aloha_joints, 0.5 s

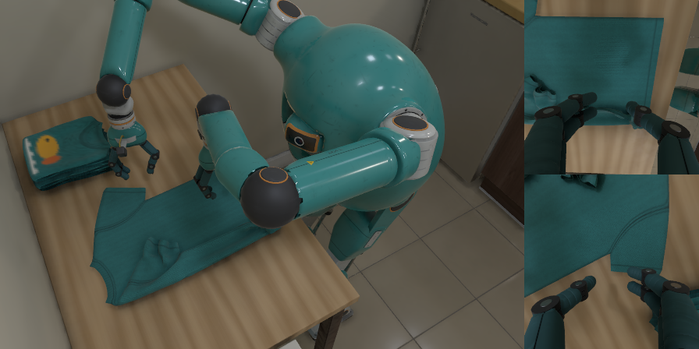R joints 131 67 -123 104 116 -51 69, 502 -196 883, 2 15 -99, 92 -38 -4, 43, tips 0 -31 145, 12 30 147, -12 30 147. L joints 121 37 -87 116 -80 77 -77, 348 -22 914, 0 1 -100, -100 0 0, 40, tips 0 29 146, 12 -28 147, -12 -28 147. Torso joints 427. Base. Camera 611 640 1793, -32 -56 -76, -87 49 0
[2.119, 0.649, -1.514, 2.023, -1.404, 1.339, -1.350, 0.32, 0.000, 0.029, 0.146, 0.012, -0.028, 0.147, -0.012, -0.028, 0.147, 2.279, 1.167, -2.143, 1.816, 2.030, -0.885, 1.211, 0.34, 0.000, -0.031, 0.145, 0.012, 0.030, 0.147, -0.012, 0.030, 0.147, 0.427, 0.000, 0.000, 0.000]

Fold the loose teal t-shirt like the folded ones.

[2.128, 0.429, -1.527, 1.935, -1.439, 1.297, -1.211, 0.32, 0.000, 0.029, 0.146, 0.012, -0.028, 0.147, -0.012, -0.027, 0.147, 2.236, 1.047, -2.140, 1.604, 2.047, -0.992, 1.204, 0.35, 0.000, -0.031, 0.146, 0.012, 0.029, 0.147, -0.012, 0.030, 0.147, 0.427, 0.000, 0.000, 0.000]
